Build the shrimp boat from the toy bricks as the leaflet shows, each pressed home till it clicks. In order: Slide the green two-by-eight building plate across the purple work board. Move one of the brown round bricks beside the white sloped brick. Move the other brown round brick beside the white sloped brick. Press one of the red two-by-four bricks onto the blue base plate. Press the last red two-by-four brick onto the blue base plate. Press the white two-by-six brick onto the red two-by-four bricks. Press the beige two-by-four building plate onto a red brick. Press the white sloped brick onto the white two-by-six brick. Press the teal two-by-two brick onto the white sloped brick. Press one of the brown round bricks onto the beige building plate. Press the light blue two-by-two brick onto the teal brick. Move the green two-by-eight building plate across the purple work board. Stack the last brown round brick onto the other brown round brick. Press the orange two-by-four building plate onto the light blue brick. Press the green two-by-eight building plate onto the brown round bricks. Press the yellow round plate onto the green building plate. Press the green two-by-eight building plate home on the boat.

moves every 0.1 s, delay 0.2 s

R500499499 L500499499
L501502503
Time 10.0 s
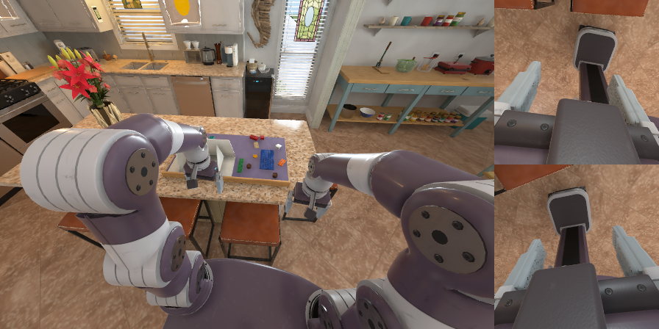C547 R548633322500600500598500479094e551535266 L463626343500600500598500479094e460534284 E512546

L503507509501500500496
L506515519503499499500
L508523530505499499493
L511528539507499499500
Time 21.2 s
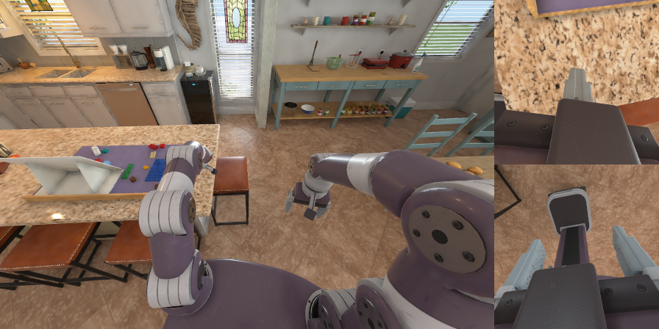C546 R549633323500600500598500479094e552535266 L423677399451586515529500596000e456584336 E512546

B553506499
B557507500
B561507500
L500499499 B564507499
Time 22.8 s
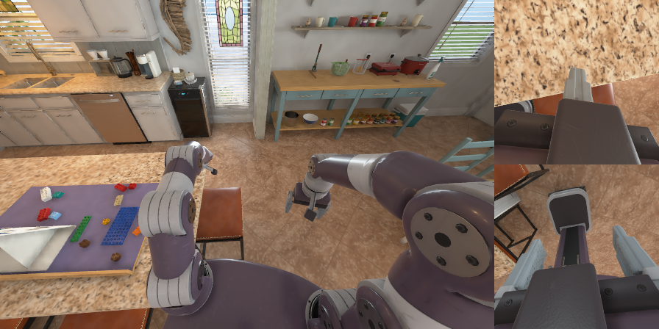C547 R548633321500600500598500479094e551535262 L423678397451586515529500596000e455583333 E512546

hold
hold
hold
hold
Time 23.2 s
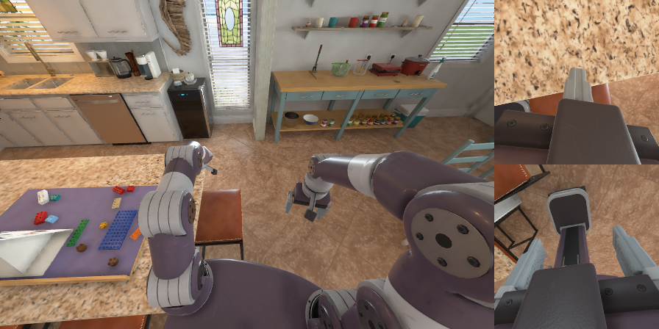C547 R548633321500600500598500479094e552535265 L423677397451586515529500596000e456583335 E512546

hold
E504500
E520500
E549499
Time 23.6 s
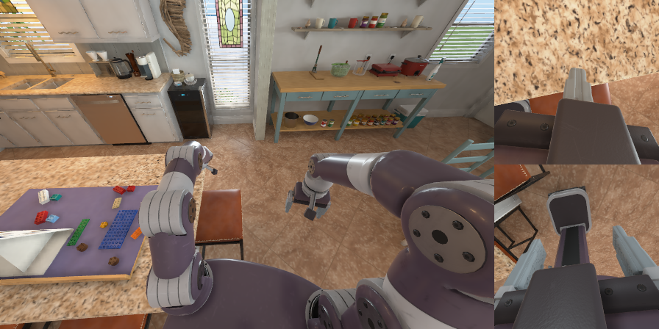C547 R548633322500600500598500479094e552535266 L423678398451586515529500596000e456584336 E512546

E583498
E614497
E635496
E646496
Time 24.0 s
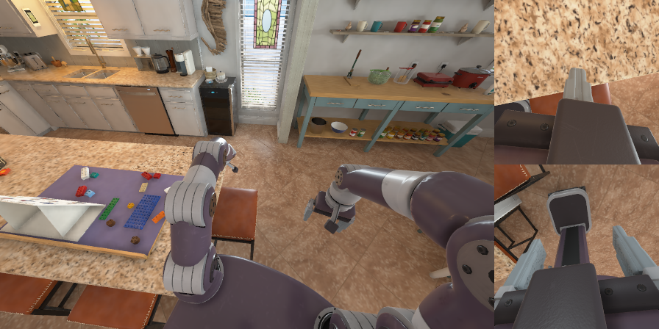C546 R562633313500600500593500463094e556535257 L451677408454586523545500590000e473584342 E521546

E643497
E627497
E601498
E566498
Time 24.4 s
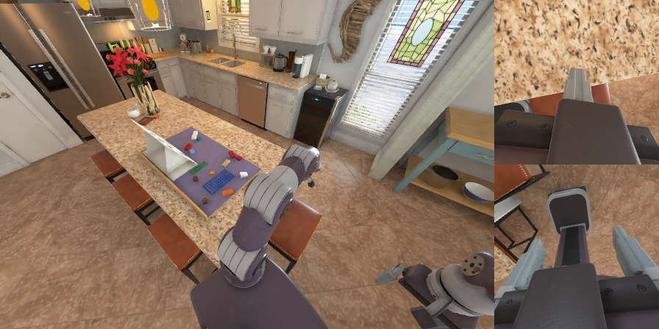C546 R596633265500600500557500418094e560535221 L556678406474586545587500550000e538584338 E555545

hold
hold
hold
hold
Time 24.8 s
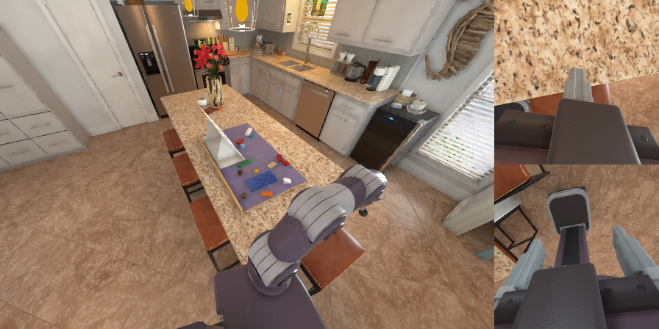C545 R601633229500600500524500403094e552535201 L614678375492586551599500516000e572584318 E576545

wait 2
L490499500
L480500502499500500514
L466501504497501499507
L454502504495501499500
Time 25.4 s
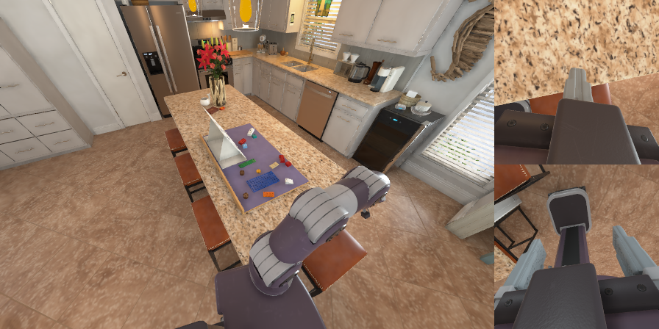C545 R601633228500600500524500403094e551535200 L613678374492586551599500515000e572584317 E576545

L444502504493501499508
L441502505493500499515
L440502505492500499500
L441502506491501500507
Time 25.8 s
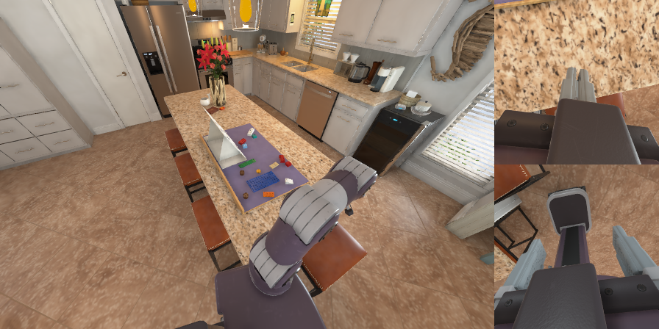C545 R601633228500600500524500403094e551535200 L596679376494589545599500513011e562577320 E576545

L441502508491501500500
L443502509490501500507
L443502507490501499500
L443503505490501499506
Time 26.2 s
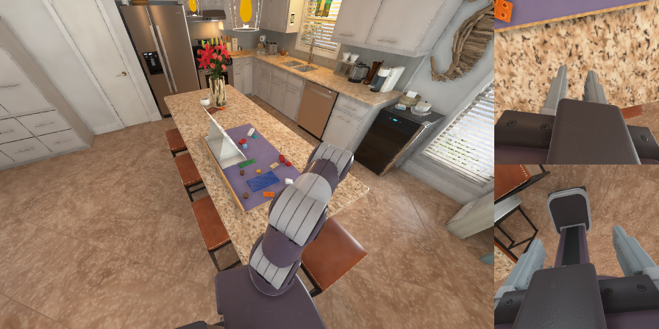C545 R601633228500600500524500403094e552535200 L574680379496593536599499512026e549570327 E576545

L443502505491501500500
L443501506491501500507
L442501508491501500500
L442502509491501500506
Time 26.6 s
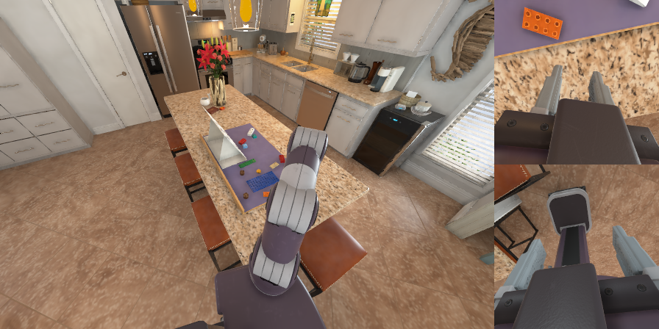C545 R601633228500600500524500403094e552535200 L548682382498598520599499510039e537565337 E576545

L440502507492501500500
L440502505493501500500
L445505506494501500500
L453507508495501501500
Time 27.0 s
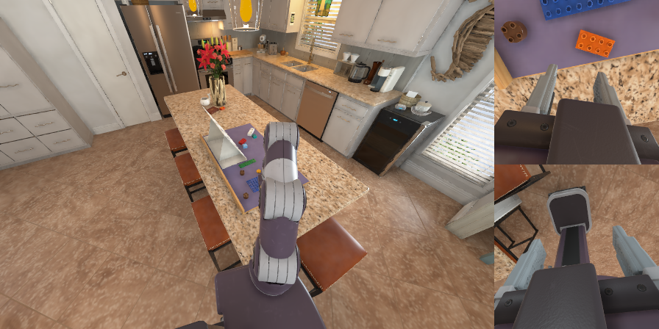C545 R601633228500600500524500403094e552535200 L523683386500600508600499508052e521566344 E576545

L467509506497500501500
L481509503
L492508502500500501500
L497506501
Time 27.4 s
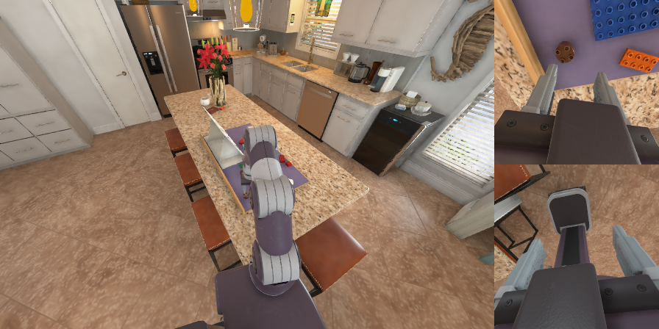C545 R601633227500600500524500403094e552535200 L504686388501600500600499507052e509571349 E576545

L499503499
hold
hold
hold
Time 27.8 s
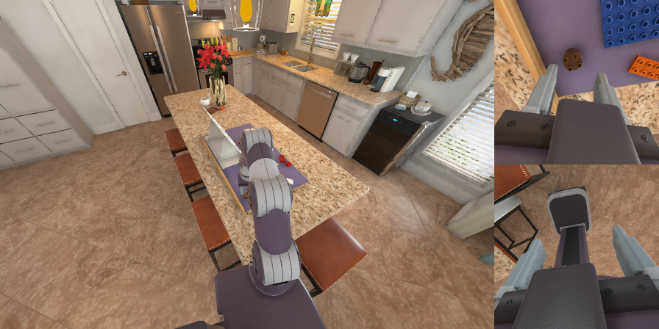C545 R601633227500600500524500403094e552535200 L501689389500600500600500507052e507574350 E576545

hold
L501499499
L502499499
hold
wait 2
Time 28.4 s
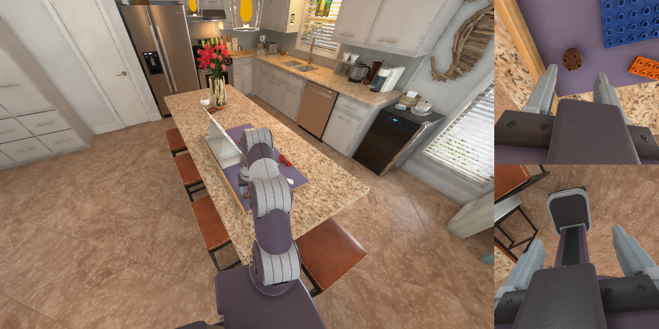C545 R601633227500600500524500403094e552535200 L501689389500600500600500507052e508574350 E576545

L497503501500498500497
L495509502500496500504
L495516502500495500500
L496522501500496500500
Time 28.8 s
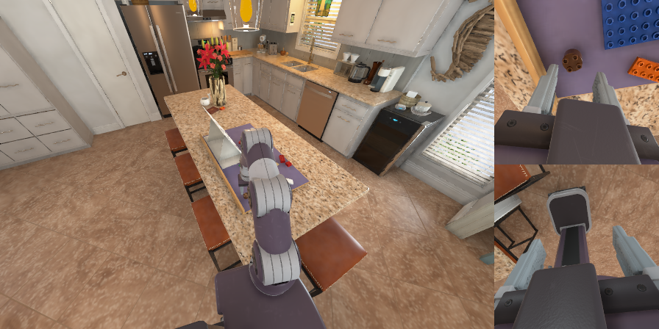C545 R601633228500600500524500403094e552535200 L501690390500600500600500509046e507575350 E576545

L498520500
L499514499
L500507499
L500503499
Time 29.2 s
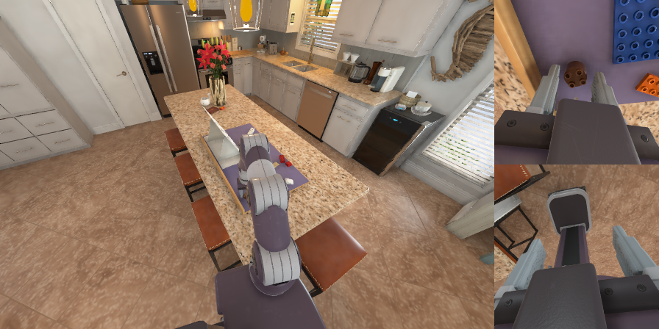C545 R601633227500600500524500403094e552535200 L499699390500600499599500514046e506582353 E576545

hold
hold
L500499499500500500460
L500499499500500500460
